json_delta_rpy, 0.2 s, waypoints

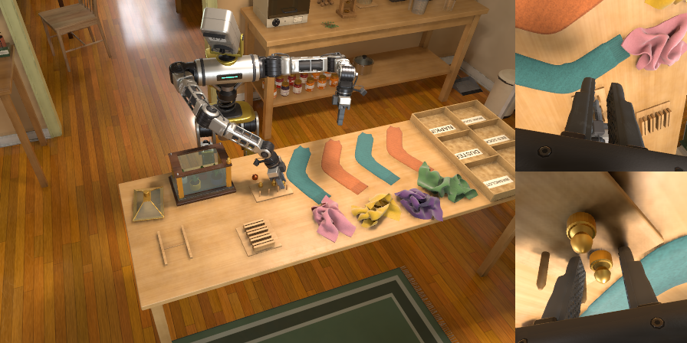R 490 183 25, 15 38 -91, -93 36 0, 34. L 445 429 317, 28 -9 -96, 93 -24 29, 14. Base. Camera 1832 -247 1449, -70 16 -69, 20 98 3

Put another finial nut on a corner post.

{"right": {"position": {"x": 0.2, "y": -0.3, "z": -0.1}, "grip": 0.00}}
